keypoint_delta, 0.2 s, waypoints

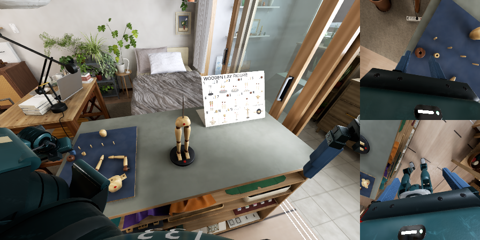R 268 207 99, 0 100 0, 85 0 -52, 110. L -511 511 392, -22 90 37, 87 0 50, 47. Base. Head 31 38. Camera 571, 0 62 78, 100 0 0

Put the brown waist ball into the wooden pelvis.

R500500500 L499508503 B500500500
